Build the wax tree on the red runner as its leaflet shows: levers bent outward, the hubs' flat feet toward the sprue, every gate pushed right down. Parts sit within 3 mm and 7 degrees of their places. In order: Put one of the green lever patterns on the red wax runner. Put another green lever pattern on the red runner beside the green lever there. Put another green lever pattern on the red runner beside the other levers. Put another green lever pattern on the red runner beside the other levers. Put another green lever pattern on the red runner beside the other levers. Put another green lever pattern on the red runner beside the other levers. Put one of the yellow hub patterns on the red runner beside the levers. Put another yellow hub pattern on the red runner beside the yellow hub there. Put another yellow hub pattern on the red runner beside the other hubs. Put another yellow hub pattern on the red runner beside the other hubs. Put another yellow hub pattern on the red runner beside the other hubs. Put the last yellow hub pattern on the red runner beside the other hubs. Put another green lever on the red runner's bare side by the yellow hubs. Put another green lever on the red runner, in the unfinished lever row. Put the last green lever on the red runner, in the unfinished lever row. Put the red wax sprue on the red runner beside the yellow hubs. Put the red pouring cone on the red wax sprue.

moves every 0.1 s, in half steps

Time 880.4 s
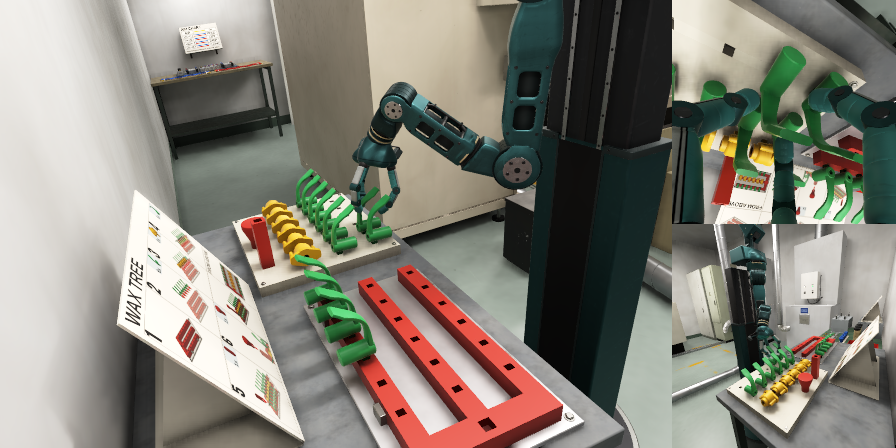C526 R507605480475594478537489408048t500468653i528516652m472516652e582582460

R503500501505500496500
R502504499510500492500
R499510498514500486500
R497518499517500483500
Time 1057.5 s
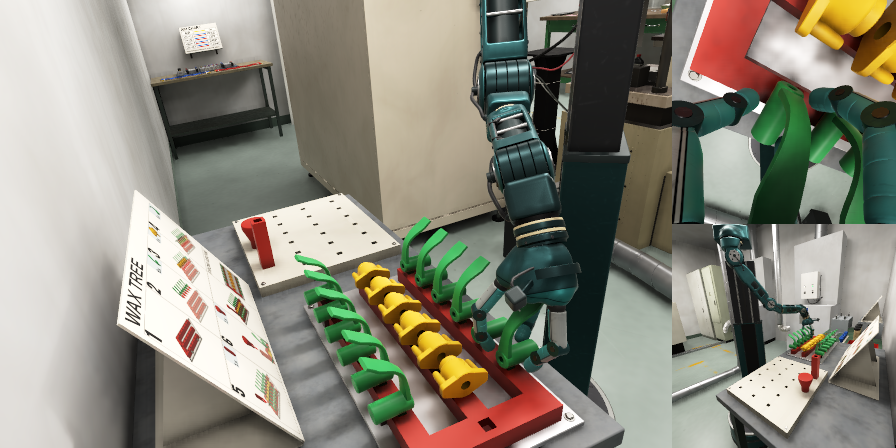C526 R550612365478598497465495593049t500467653i528516653m471517653e571542447

R475454486500506496500
R462448480502508493500
R457448484502508493500
R448450494503510492500
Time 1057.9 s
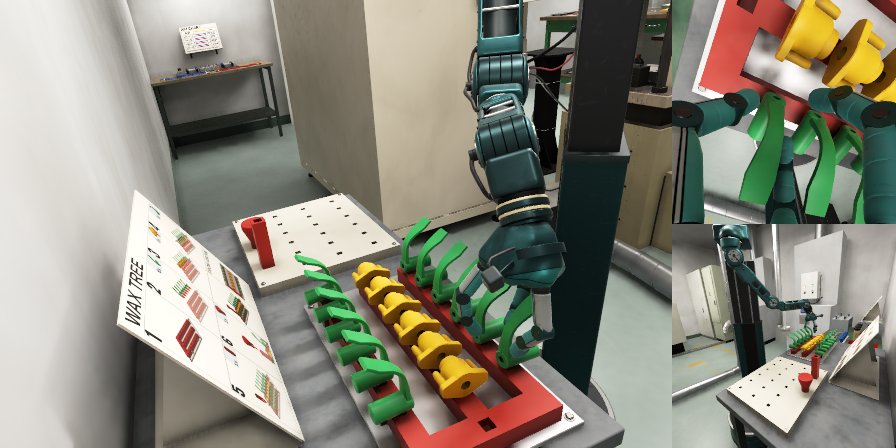C526 R543601362482598499469496595048t500468653i528516653m472516652e566538443

R439448502503510490500
R427444516503508490500
R417444530505508490500
R409446542505506490500
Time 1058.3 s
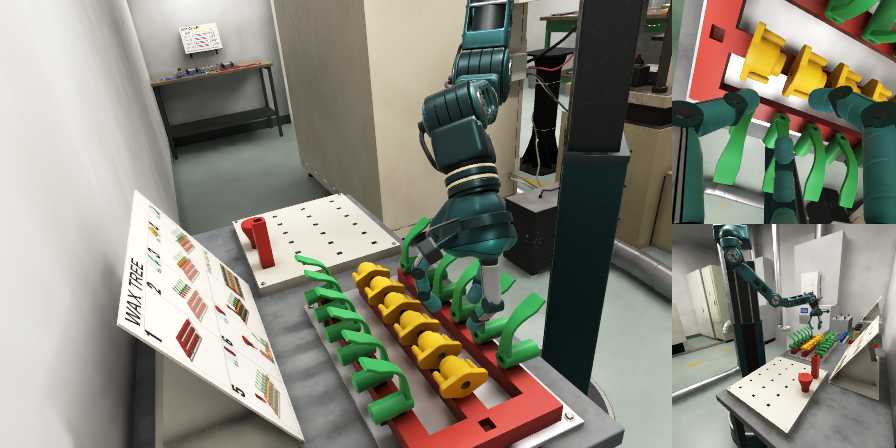C526 R529590365489599502475495597048t500468653i528516653m472516652e558535441

R408450551504506488500
R409454559503506490500
R413458564503504492500
R415458567503504492500
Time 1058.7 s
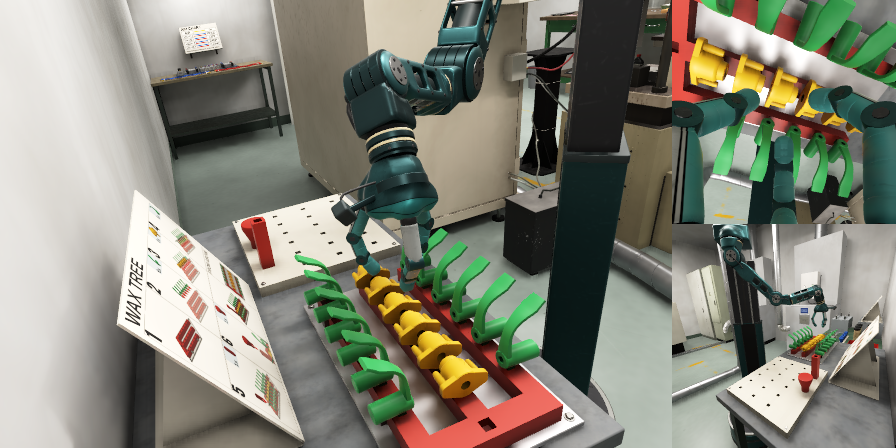C526 R510580377496600504478495597048t500468653i528516653m472516652e547532445

R418460570502504493500
R417462573502504493500
R419464574
R420464576500502496500
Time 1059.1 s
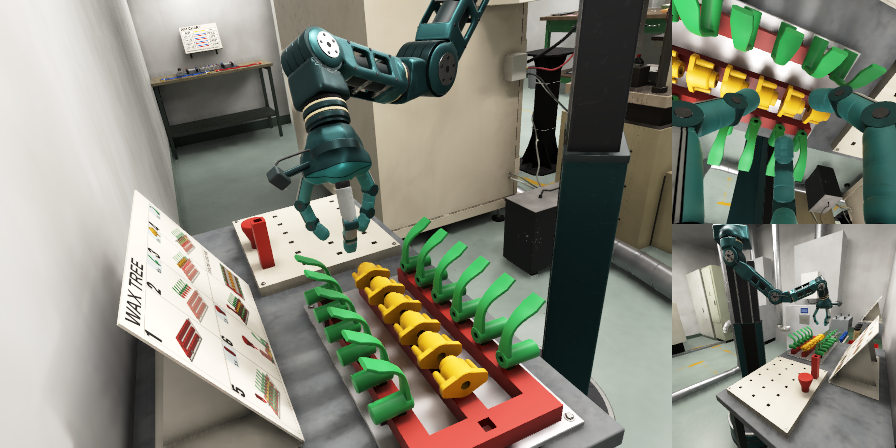C526 R495573390501600504480496598048t500468653i528516653m472516652e536529451

R423464579500502496500
R424464581499504496500
R427466582
R427466584497504499500
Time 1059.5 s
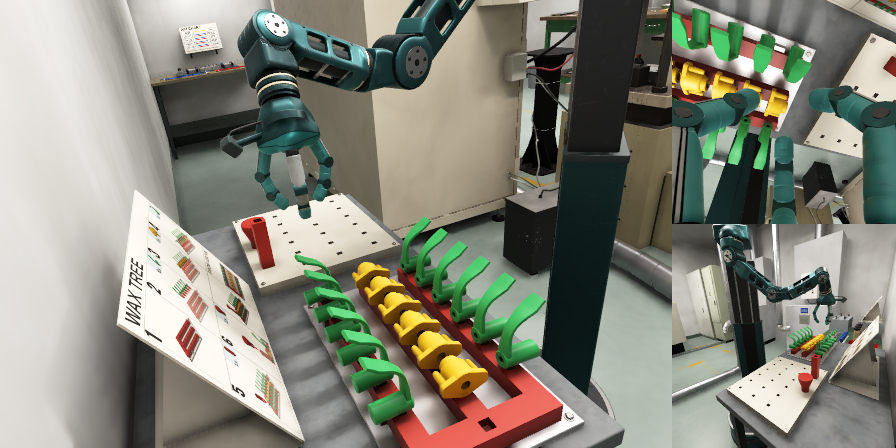C526 R480566406503600503482497598048t500468653i528516653m472516652e526526458

R430466585
R429466588498504501500
R431466587496504501500
R433466588496504501500
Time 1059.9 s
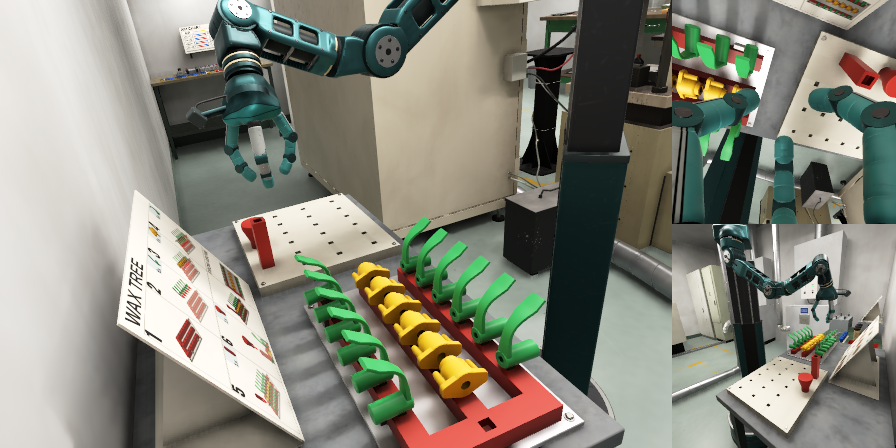C526 R463558426503600501485500599048t500468653i528516653m472516652e517520467

R436466589496504501500
R437466591495504504500
R437466591495504504500
R442468589496504506500
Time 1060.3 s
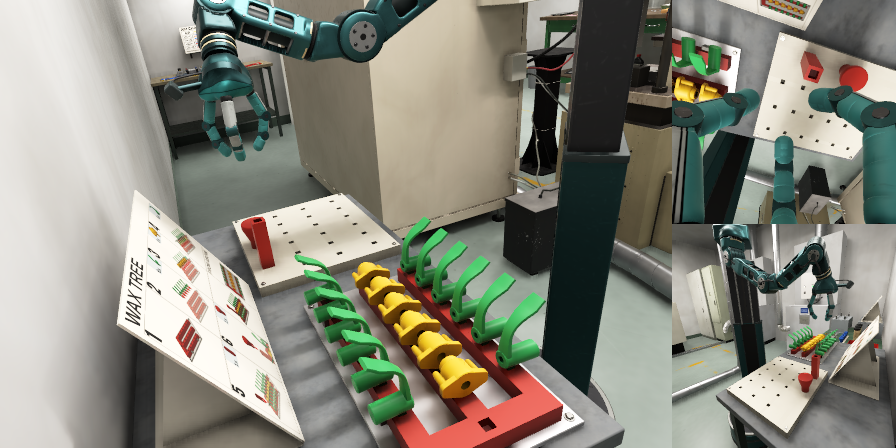C526 R450551445501600497487503599048t500468653i528516653m472516652e509513478

R448468582494504507500
R458476568496504506500
R471482548497504503500
R485490527499502503500
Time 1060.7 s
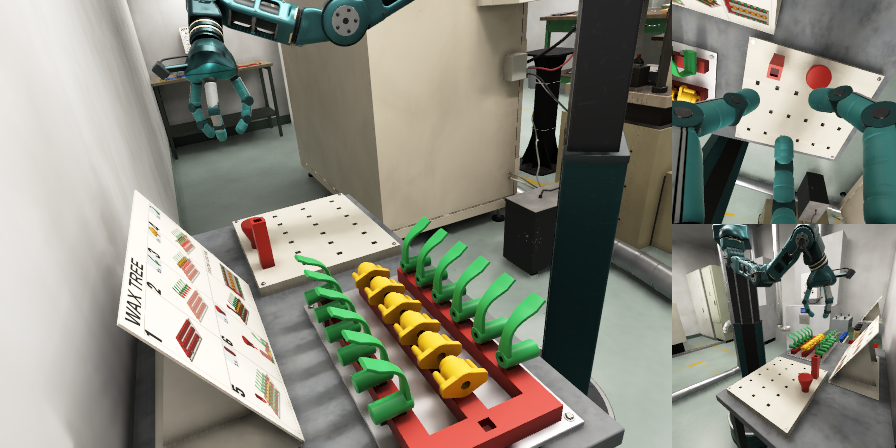C526 R441546458498600494490506599048t500468653i528516653m472516652e504507486

R494496511
hold
hold
hold
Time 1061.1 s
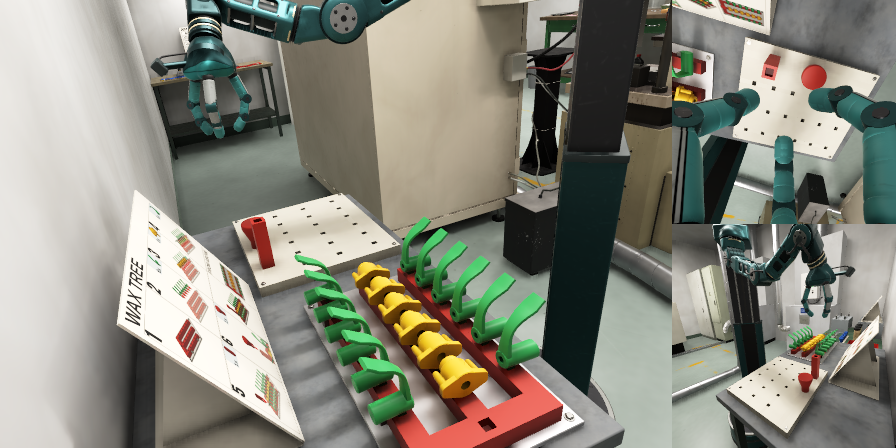C526 R440546460497600494490506599048t500468653i528516653m472516652e504506487

R500502500
R500510500e500510500
R500520500e500522500
R502532499e500536500
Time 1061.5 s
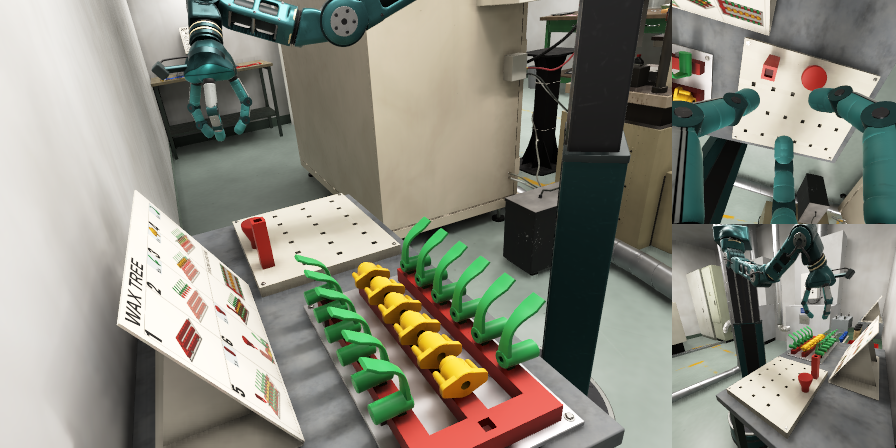C526 R440548460497600494490506599048t500468653i528516653m472516652e504508487

R500542500e500542500
R500552500e502548499
R500558500e502550499
R500552500e502548499
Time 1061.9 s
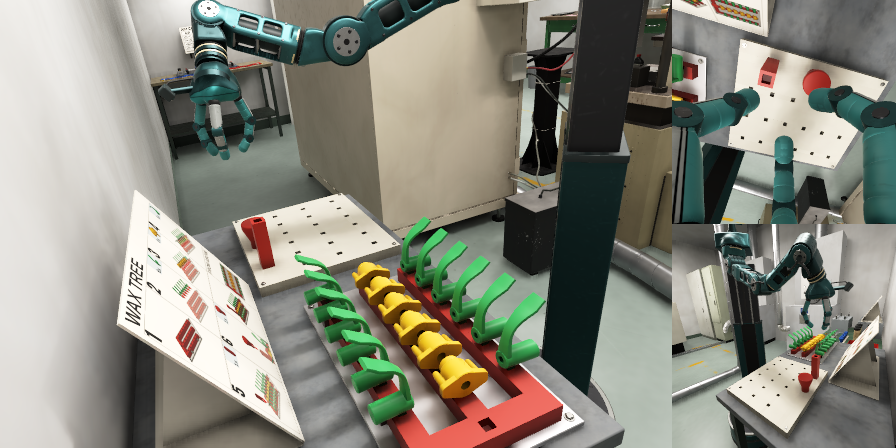C526 R440558460497600494490506599048t500468653i528516653m472516652e504518487

R500544500e500544500
R500542500e500544500
R500544500e500546500
R500546500e500546500
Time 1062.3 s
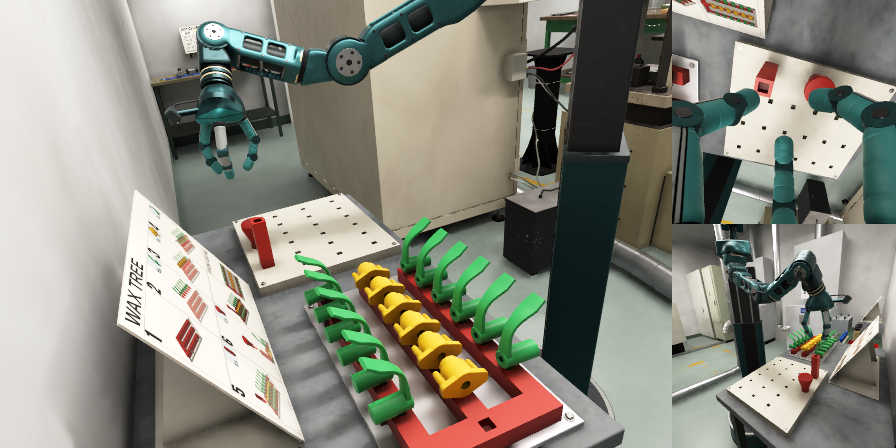C526 R440566460497600494490506599048t500468653i528516653m472516652e504527487

R500544500e500546500
R500544500e500546500
R500548500e500548500
R500546500e500548500
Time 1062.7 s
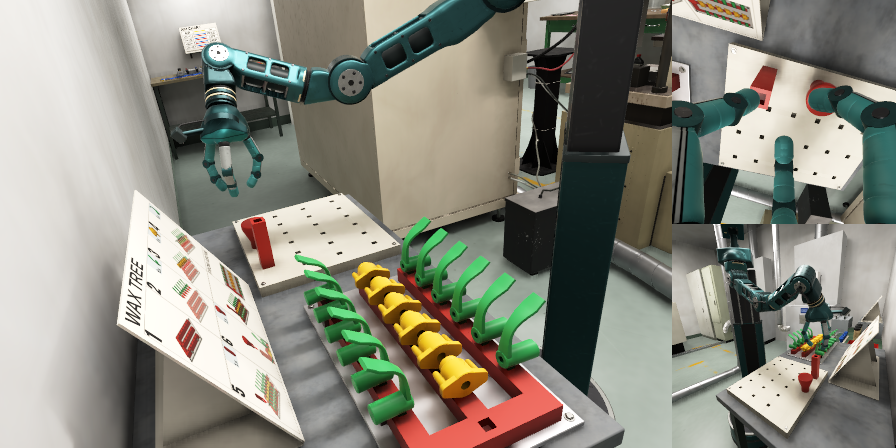C526 R440576460497600494490506599048t500468653i528516653m472516652e504537487

R500546500e500548500
R500548500e500548500
R500548500e500548500
R501548502e500548500
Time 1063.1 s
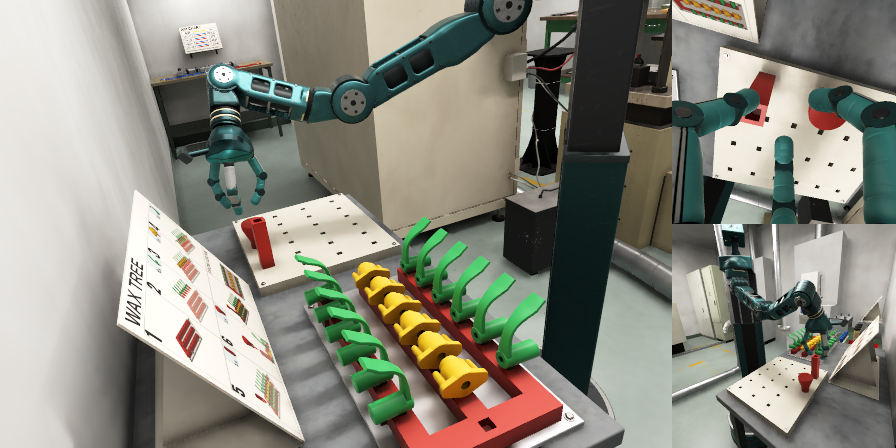C526 R440587460497600494490506599048t500468653i528516653m472516652e504547487

R501544502e500546500
R500538500e500544500
R500526500e498536501
R500514500
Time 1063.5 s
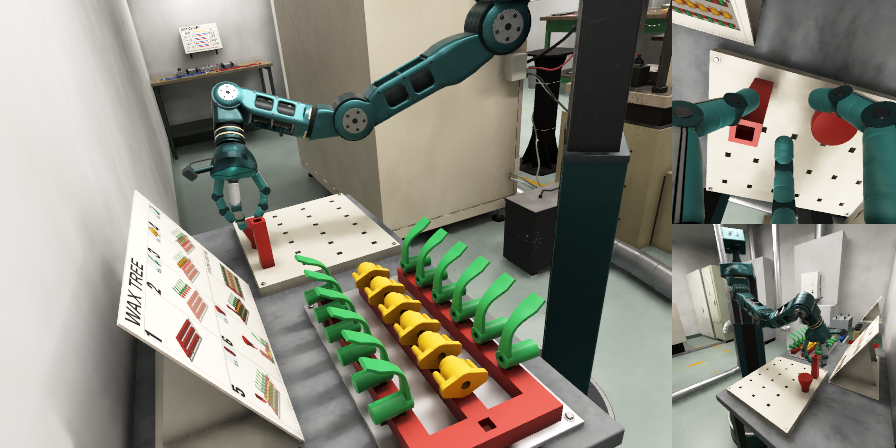C526 R440595460497600494490506599048t500468653i528516653m472516652e504556487

R500504500
hold
hold
hold
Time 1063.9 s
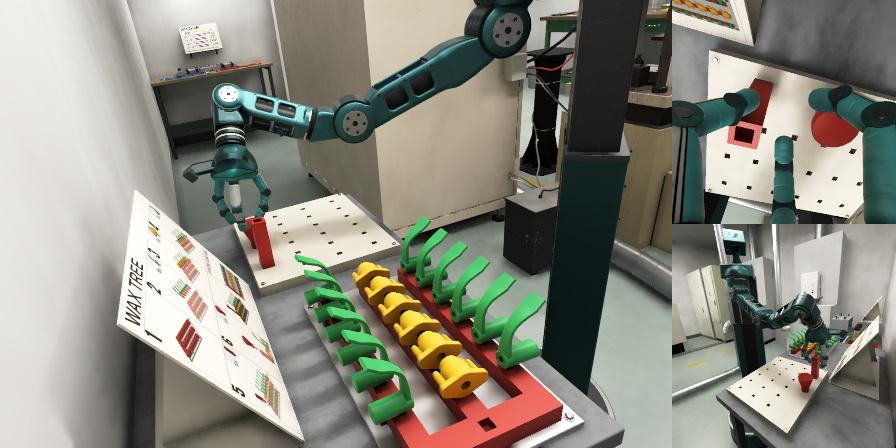C526 R440595460497600494490506599048t500468653i528516653m472516652e504556487

hold
R503502501499506498500
R505504502500514494500
R510508503499524492500
R513510501500532489500
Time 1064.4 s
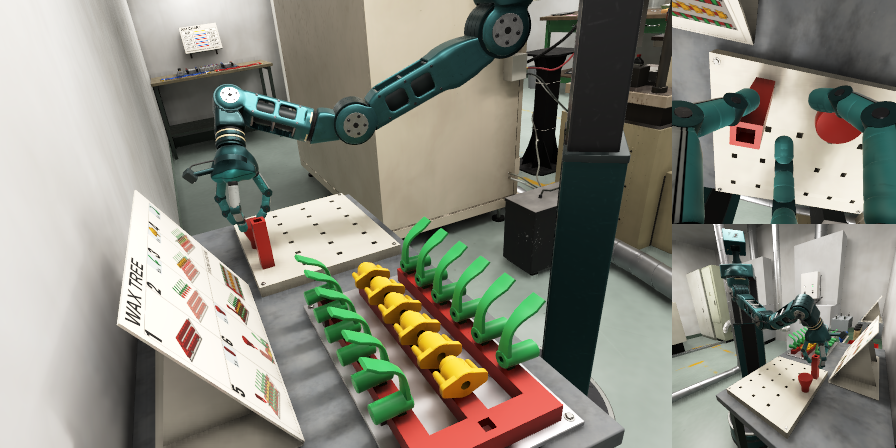C526 R441596460500600493500507600048t500468653i528516653m472516652e504558487

R517512500500534489500
R516510496499530492500
R514510492498524494500
R510508487499518496500
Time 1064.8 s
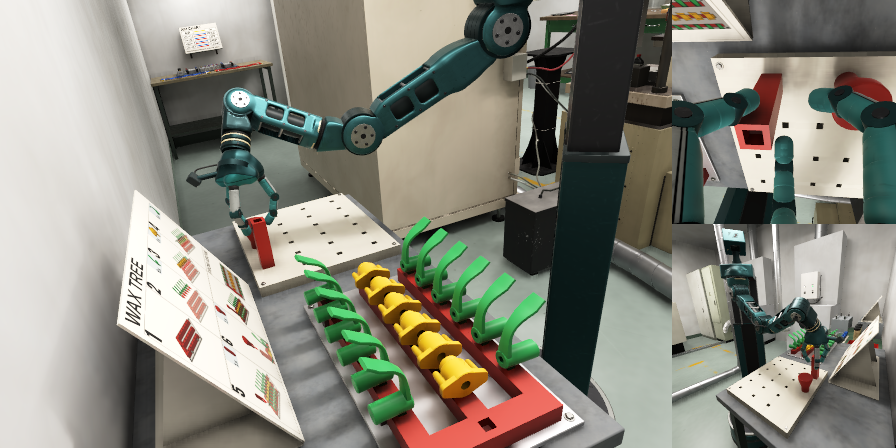C526 R444598460505600492521507597048t500468653i528516653m472516652e508564487

R510506481500506500500
R511506479501494502500
R509506484500484504500
R507506491500478506500
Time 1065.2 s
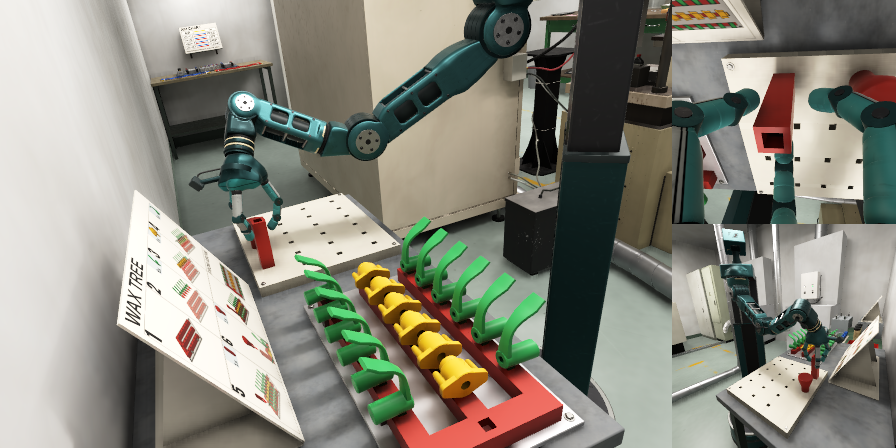C526 R446599456504600492520507598048t500468653i528516653m472516652e509566485

R507510495501472508500
R507514497501468508500
R506518500501470508500
R504520500500476506500
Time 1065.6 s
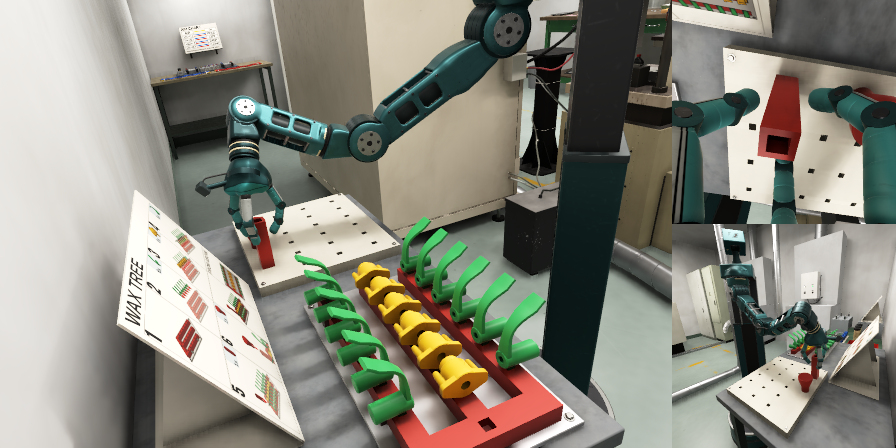C526 R447602455499600493499507600048t500468653i528516653m472516652e510567485

R503526501500484504500
R501528502501492502500
R500520500500496500500
hold
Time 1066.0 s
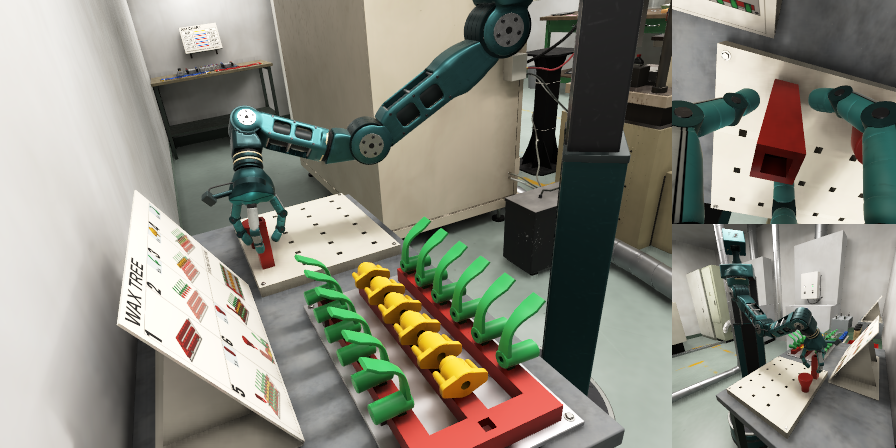C526 R448607456498600494491506599048t500468653i528516653m472516652e510568485

R500500500
hold
Rt500503500i497498500m502499500
Rt500505500i495497500m504498500
Rt500505500m504498500
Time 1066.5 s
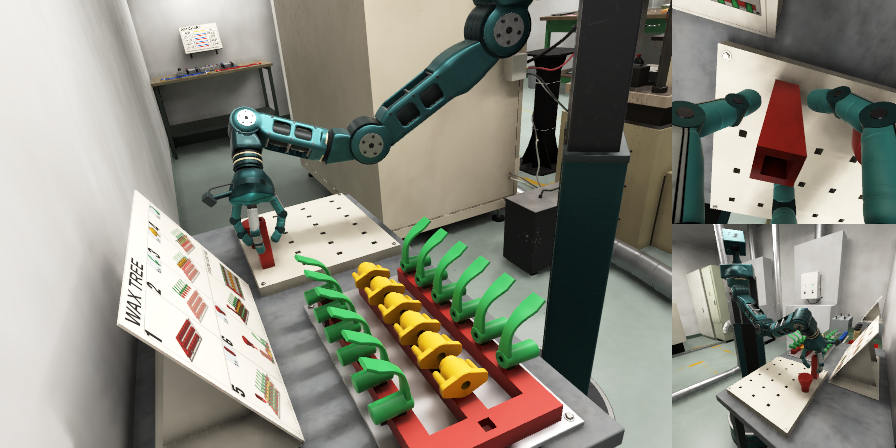C526 R448607455498600493490507599044t500470653i526515653m473515652e510568485

Rt500505500i495497500m504498500
Rt500505500i495497500m504498500
Rt500505500m504498500
Rt500505500i495497500m504498500
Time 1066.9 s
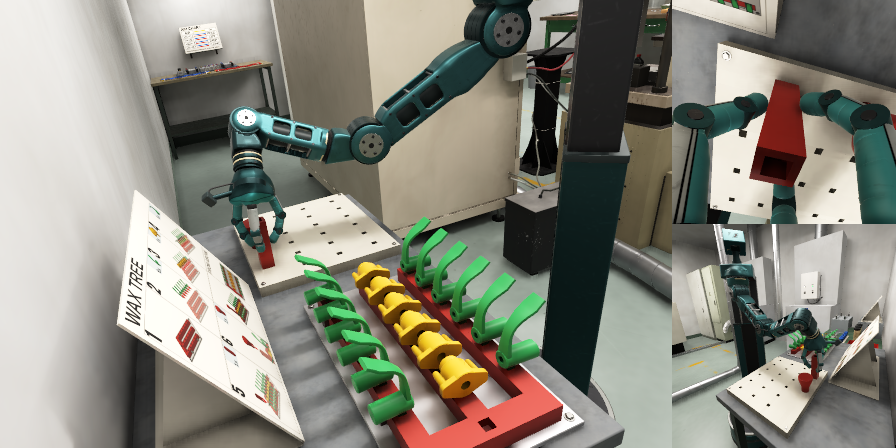C526 R448607455498600493490507599033t500476653i521512653m478513652e510568485

Rt500501500i500500499m504498500
Rt500502499i498499499m501499499
Rt500508496i490494495m508495496
Rt500513494i483490492m514492493
Rt500512495i485491493
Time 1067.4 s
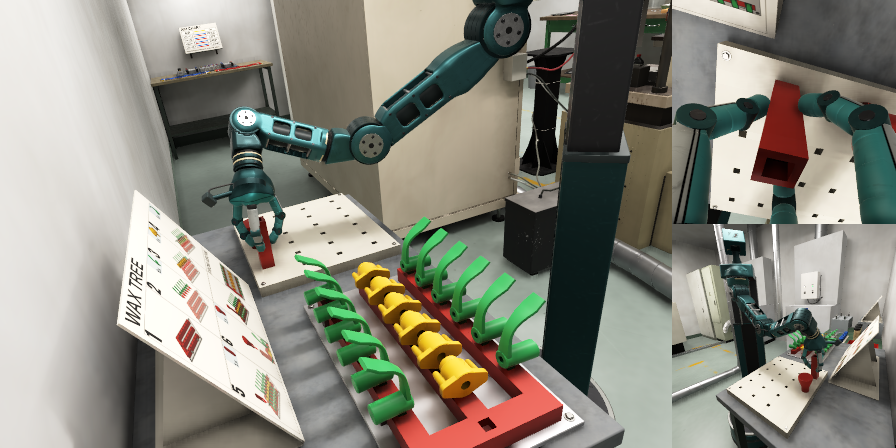C526 R448607455498600493490507599029t500478652i520511652m480512652e510568485

hold
Rt500510496
hold
R500498500
R500488500
R500476500
R500466500
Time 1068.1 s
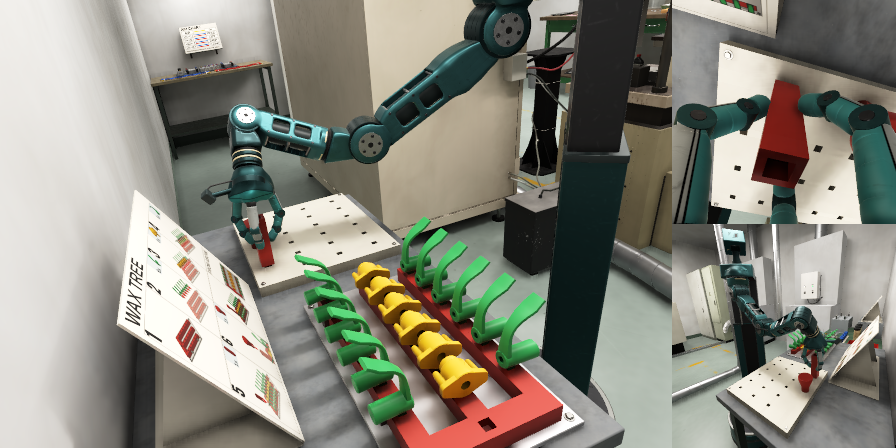C526 R448605455498600493490507599028t500479652i520511652m480512652e510568485

R501462497
R504456477500498500500t500512495i484491492m515492493
R507452452499496498500t500513495i482489491m517491492
R513448424497492497500t500514493i480488489m519490490
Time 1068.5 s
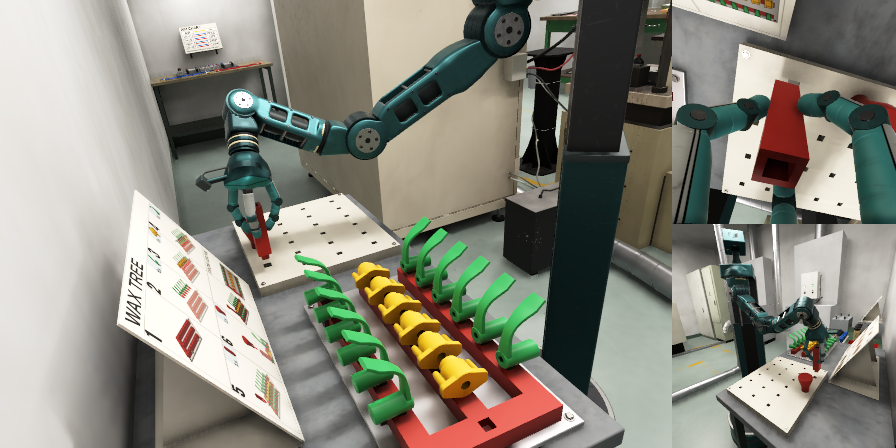C526 R448596451498600493489507599028t500479652i520511652m480511652e508564482

R520450407497492497500t500514494
R524452396497492497500
R528454395495492498500m519490490
R532456395495492498500
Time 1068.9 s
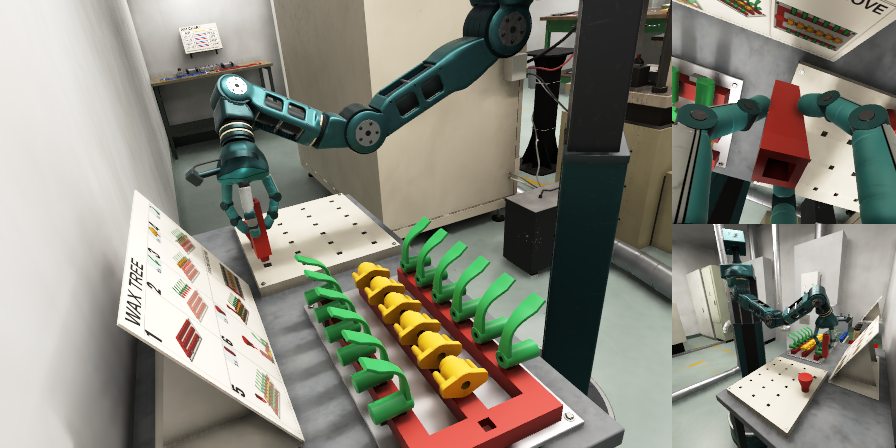C526 R452588433501600491484509598028t500479652i520511652m480511652e507557471

R535458396497492497500
R537460398497492497500
R541462396497494497500
R546464396497496497500
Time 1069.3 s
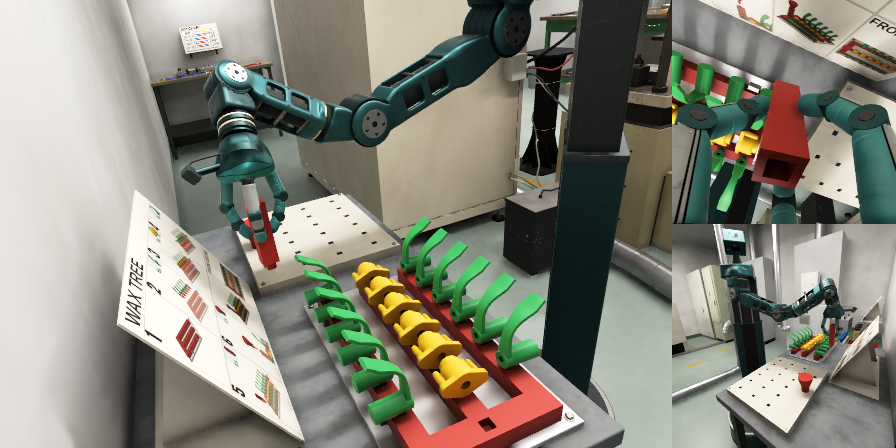C526 R460579412503599489479512597028t500479652i520511652m480511652e509550459

R551464399497496497500
R556468401m519491490
R559472402497498499500m519491490
R562476405497498499500m519491490
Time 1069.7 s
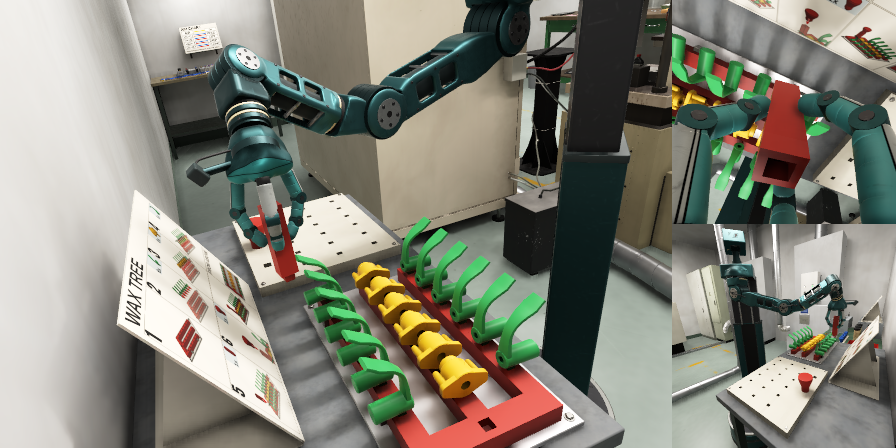C526 R472572388506599487477514596028t500479652i520511652m480511652e514544447

R567482407499498498500m519491490
R572488410501500497500m519491490
R579494411502502499500m519491491
R583502416502502499500m519491491
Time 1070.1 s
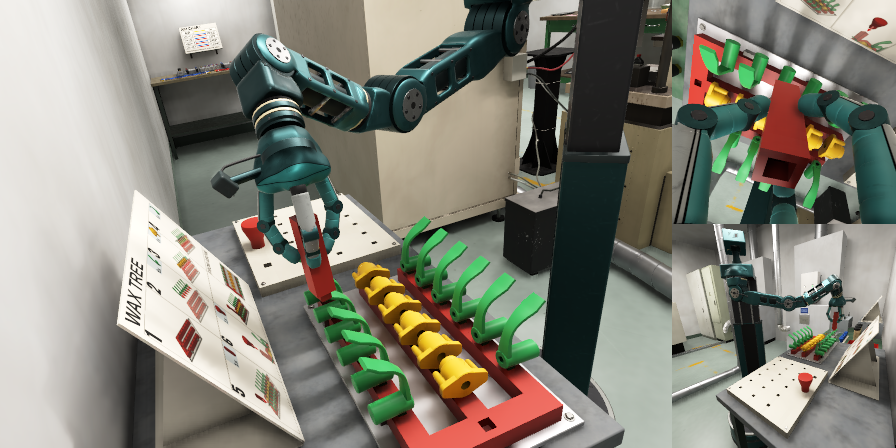C526 R486569369507599488477513596028t500479652i520511652m480511652e522540436

R587512421503504501500m519491490
R588524429504506500500m519491490
R591534435505506502500m519491490
R591544441504506505500m519491490
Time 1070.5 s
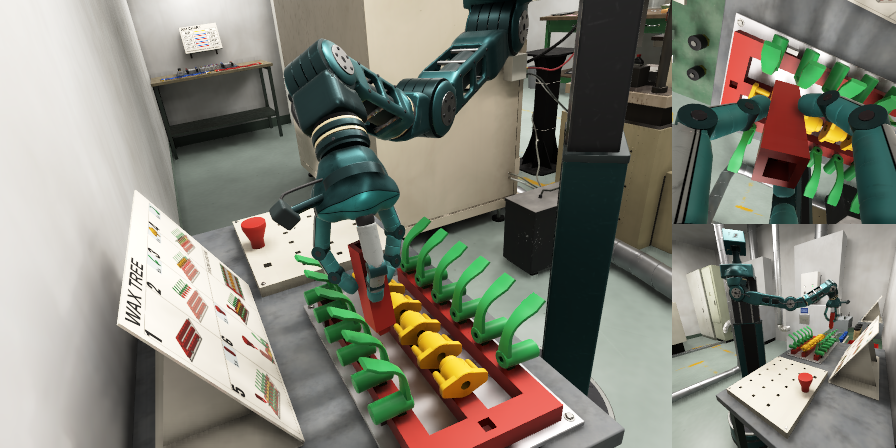C526 R505574354506599491480510598028t500479652i520511652m480511652e533542427

R590552446504508505500m519491490
R590560455504510505500m519491491
R587564460503510507500m519491491
R578568470501508508500m519491490
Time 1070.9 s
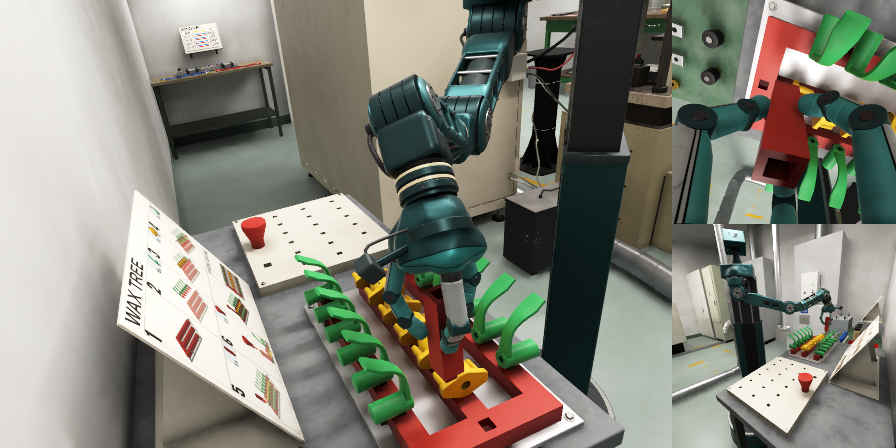C526 R523586344502600494486506599028t500479652i520511652m480511652e547550421

R564566477500508506500m519492490
R540556487500506504500m519492490
R519540495i479489489m519492490
R504522500i479489489m519492491
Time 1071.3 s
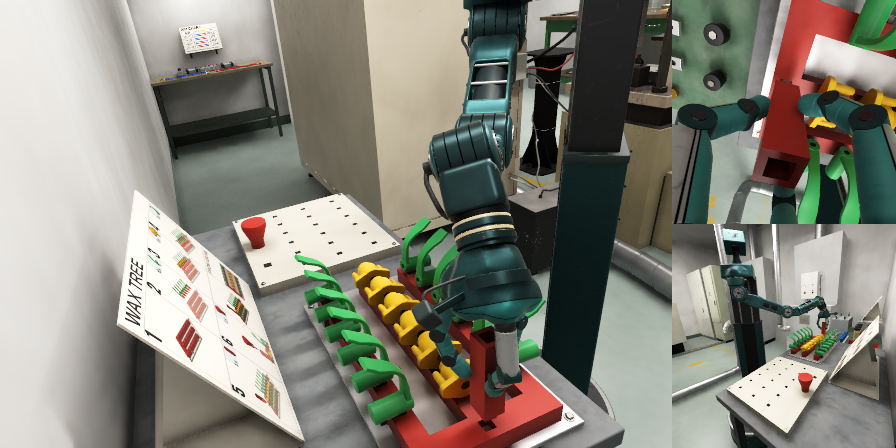C526 R532598340498600495490505599028t500479652i520511652m480511652e554557421

Ri479489489m519492491
Ri479489489m519492491
Ri479489489m519492491
Ri479489489m519492490
R501504502501498502500i479489489m519492490
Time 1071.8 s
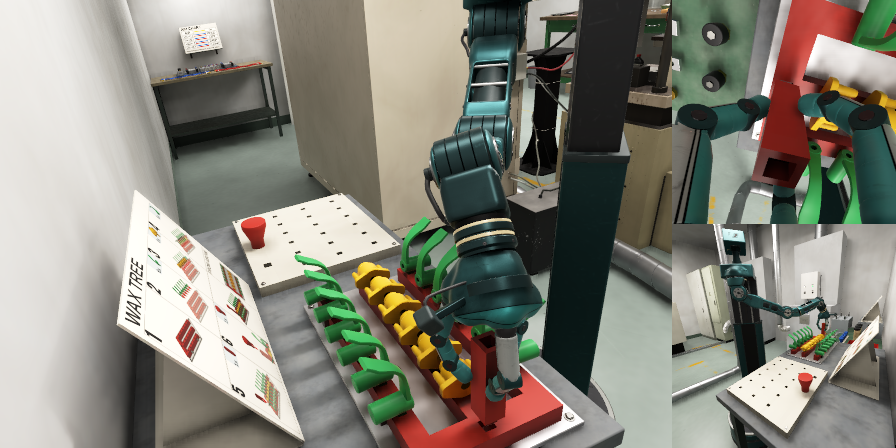C526 R532599340498600494490505599028t500479652i520511652m480511652e554557422

R501508502501496502500i479489489m519492491
R503510501i479489489m519492491
R502510499i479489489m519492491
R500512500i479489489m520492491
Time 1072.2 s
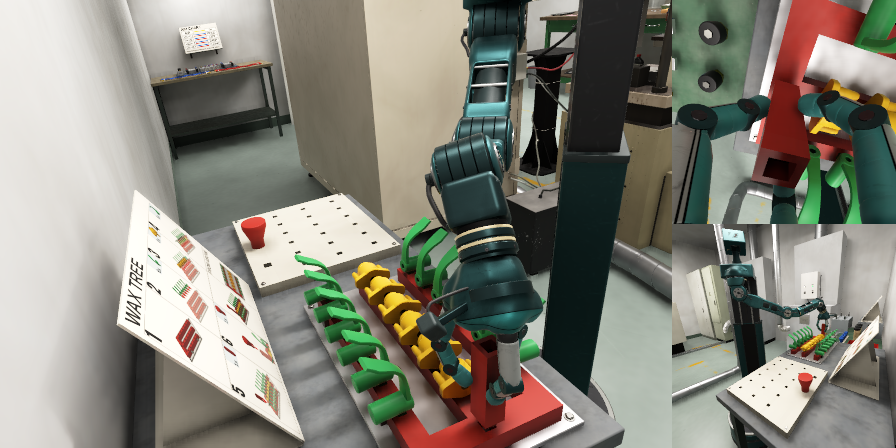C526 R532600341497600495488505599028t500479652i520511652m480511652e555558422

R500510500i479489489m520492491
R500510500i479489489m520492491
R500510500i479489489m520492490
R500512500i479489489m520493490
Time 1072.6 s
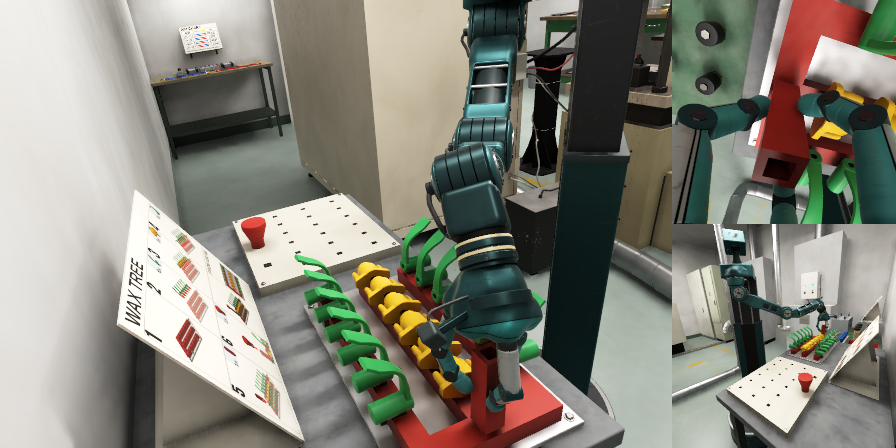C526 R532603341497600495488505599028t500479652i520511652m480511652e555559422

R500510500i479489489m520493490
Rm520493490
Ri479489489m520493491
Ri479489489m520493491
Ri479489489m520493491
Rt500507497i488494494m511496495
R500500500t500501500i499499500m501500500
Rt500499500i501500500m499500500
R500498500t500499500i501501500m499501500
Rt500498500i501501500m499501500
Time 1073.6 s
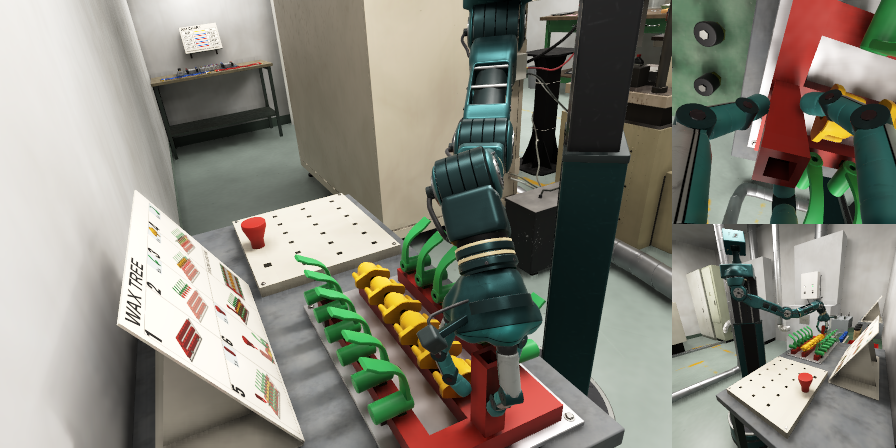C526 R532604341497600495488505599032t500477652i522513653m479512652e555559422

R500498500t500498500i502501500m498501500
R500496500t500492500i506504500m493504500
Ri505503500
Rt500494500m496502500
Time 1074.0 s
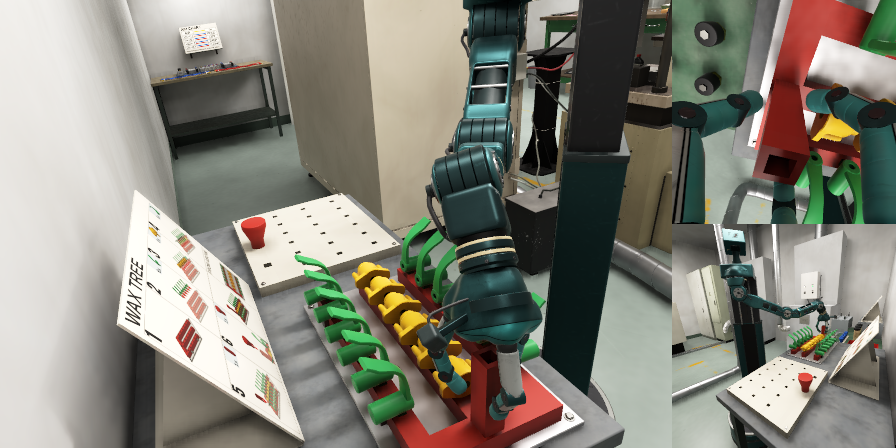C526 R532604341497600495488505599045t500470652i527515653m473516652e555559422

hold
hold
R500484500t500495500i504502499m496502500
R502466499t500489500i509505499m491505500
R499450498499502498500t500488500i510506500m490506500
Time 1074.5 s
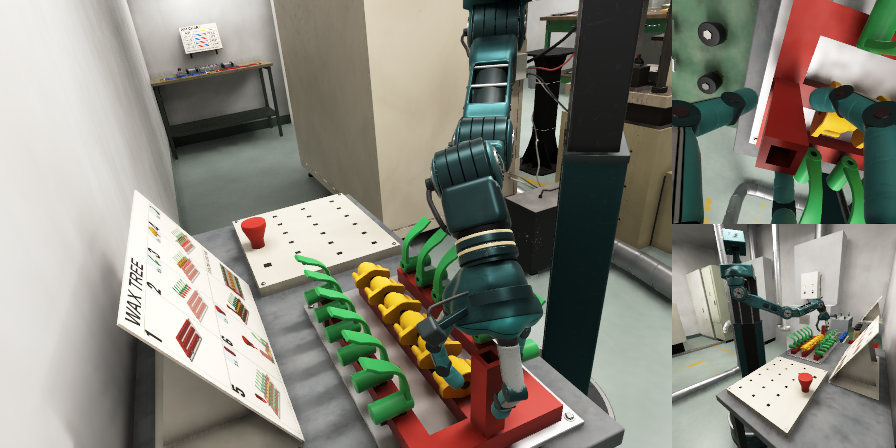C526 R532600340497600495488505599054t500464652i530517652m469518652e555558422

R498448501500504496500t500492500
R490452506502504495500
R484458513502504495500
R474464521503506497500
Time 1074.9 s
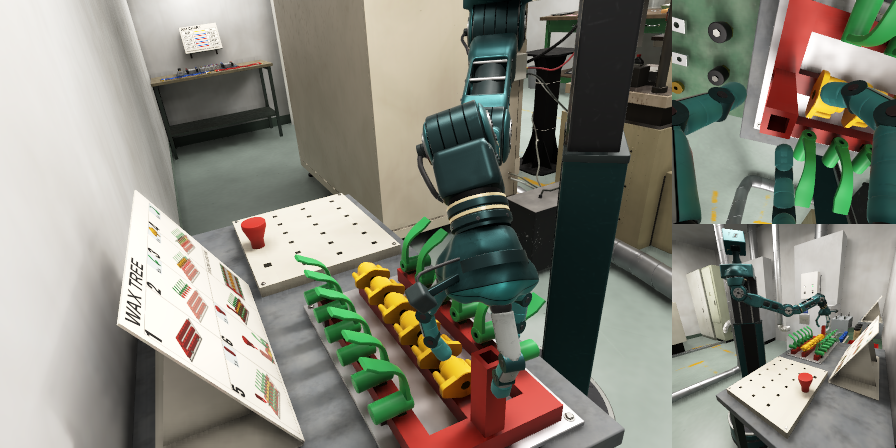C526 R531591341500600495491505599071t500456652i537522653m462522652e552553420

R462468530505506496500
R446472544506508493500
R431474559508510493500
R420482570508512493500
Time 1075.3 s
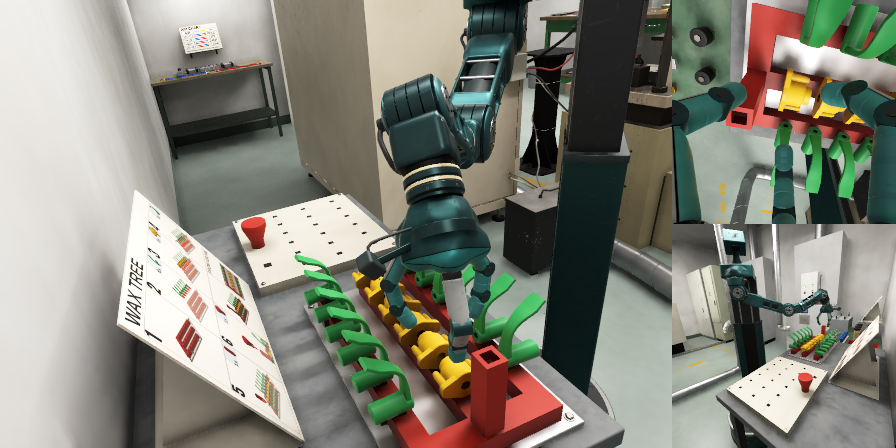C526 R521585350504600499497501600071t500456652i538522653m462522652e545552423

R415488574508512493500
R416496577507512495500
R420498580507510495500
R420500582507510495500
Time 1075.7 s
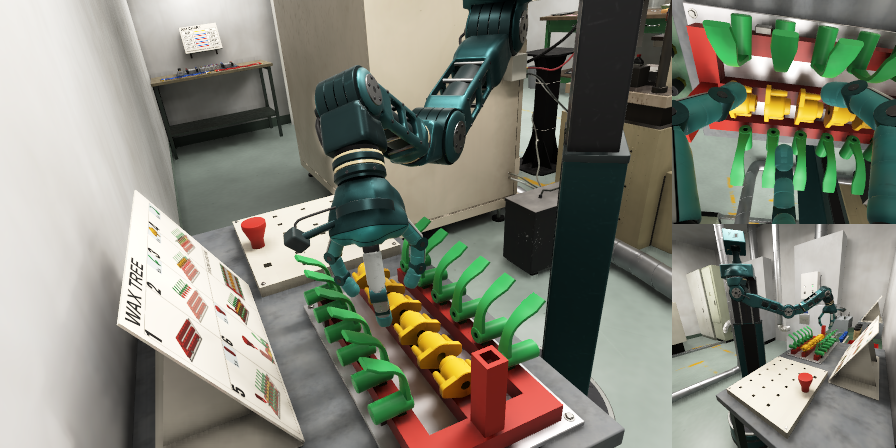C526 R504583366508600503505497600071t500456652i538522653m462522652e535554430

R420502582505512496500
R424504585503512497500
R426506586503512497500
R429508588504512499500
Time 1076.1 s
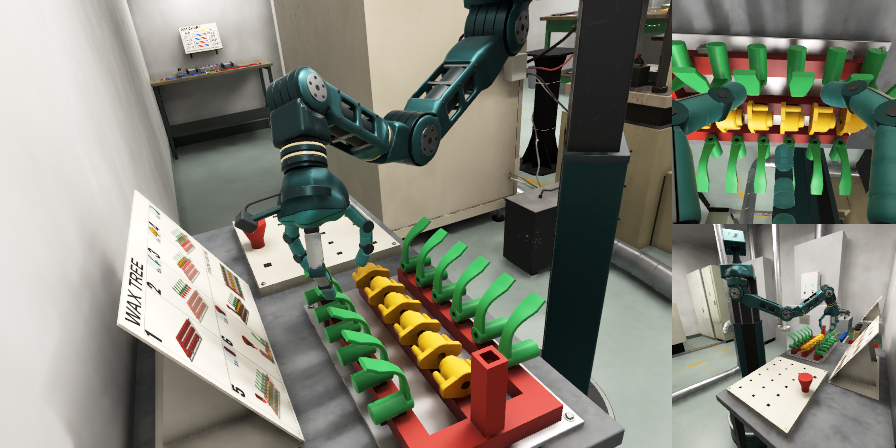C526 R488584383511599504513494599071t500456652i538522653m462522652e526556439

R431508589502514499500
R434510590502514499500
R435510594502514499500
R438510595500514500500
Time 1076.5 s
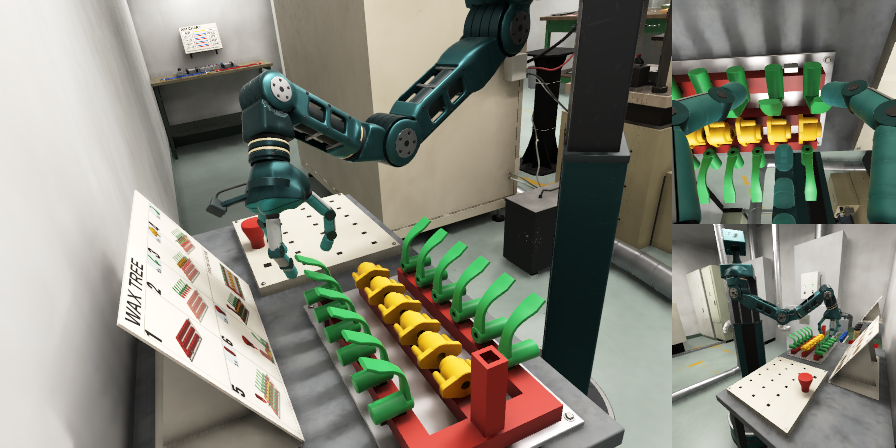C526 R474586402512599504523493597071t500456652i538522653m462522652e519559450

R439512597501514502500
R441514598501514502500
R443514597501516502500
R448516597499516503500
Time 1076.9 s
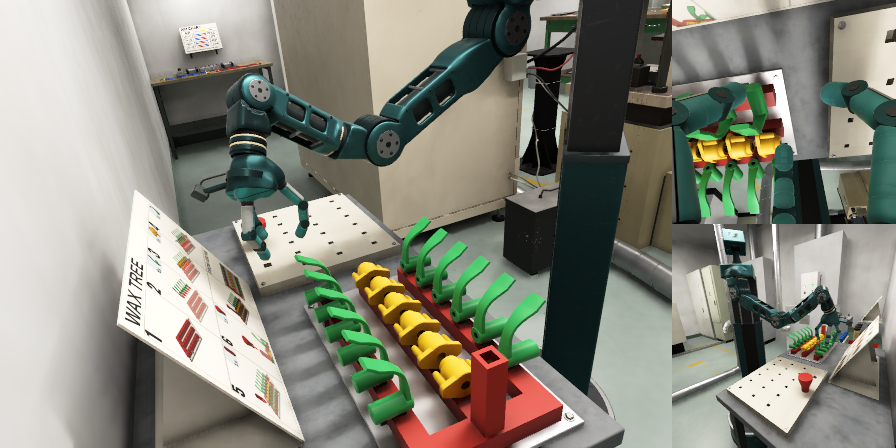C526 R462588422512599503533494594071t500456652i538522653m462522652e513562462

R450518599500516504500
R452518602500516506500
R452518604500518506500
R456520603500518506500
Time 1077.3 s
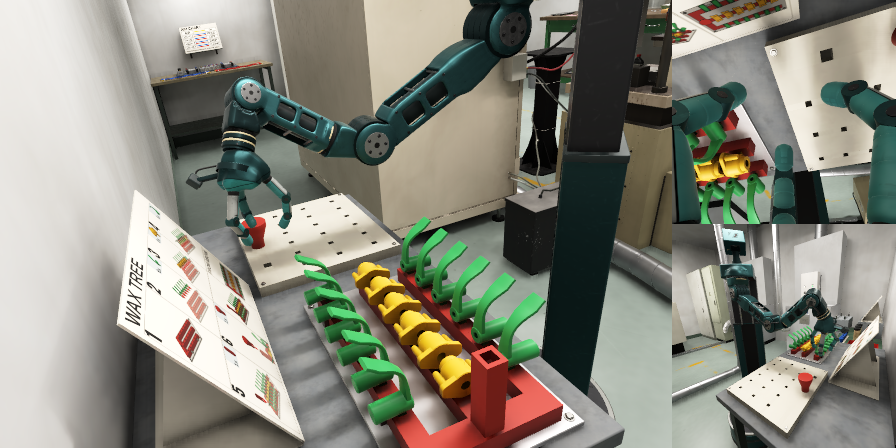C526 R452592443508600501544496590071t500456652i538522653m462522652e511565474

R459520604500518506500
R463522602500518506500
R465524604501518508500
R470526595501518508500
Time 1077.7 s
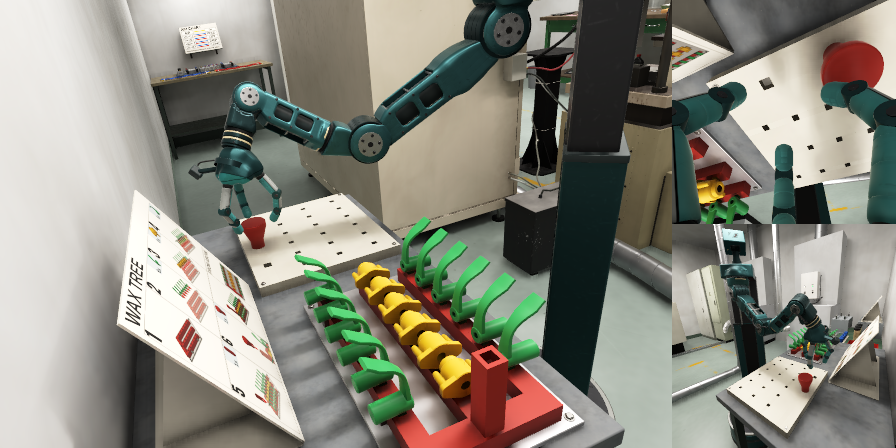C526 R444597464504600500556498583071t500456652i538522653m462522652e510568486

R475524585500516506500
R483522560500512504500
R491520538501508504500
R498512518
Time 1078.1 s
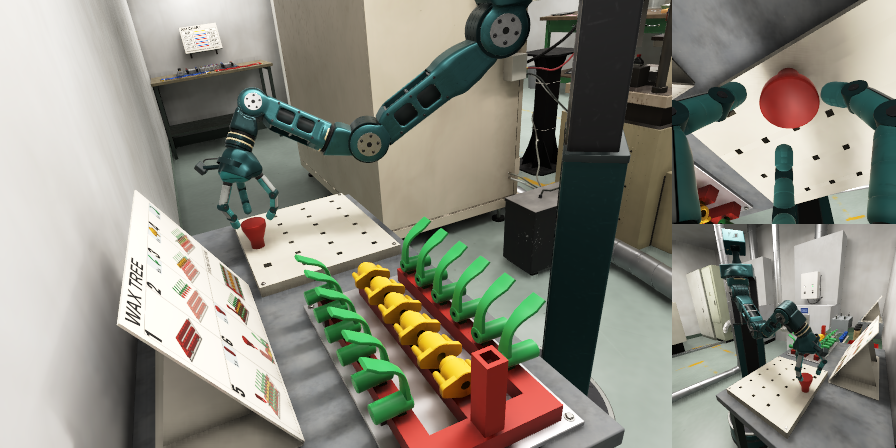C526 R440601477501600499563500578071t500456652i538522653m462522652e511570493

R500504504
hold
hold
R498516501
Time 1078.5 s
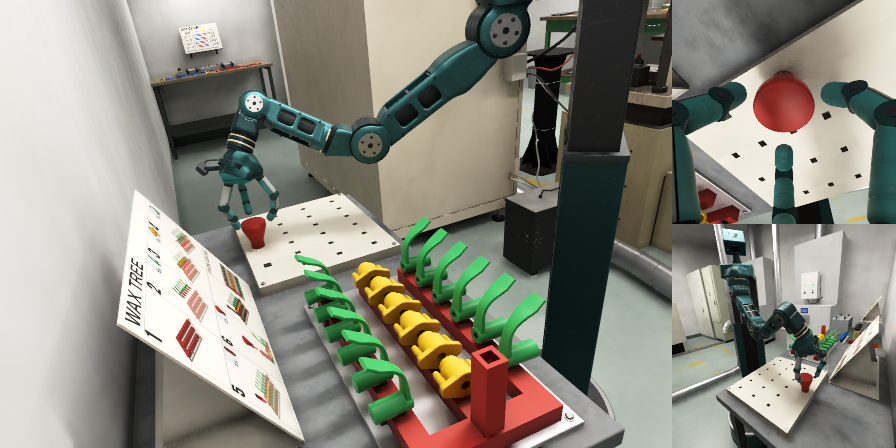C526 R440602478500600500563500577071t500456652i538522653m462522652e511571493

R498534501
R500558500
R502568499
R502562499
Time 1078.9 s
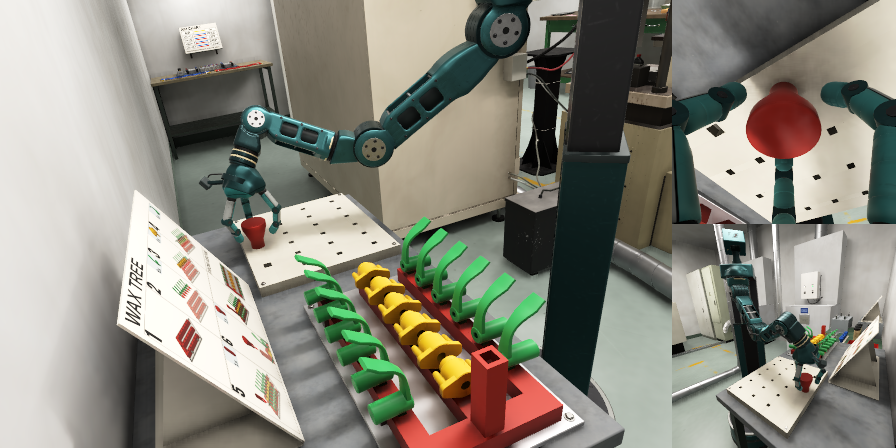C526 R439612479500600500563500577071t500456652i538522653m462522652e514574493

R502544499
R500520500
R500508500
hold
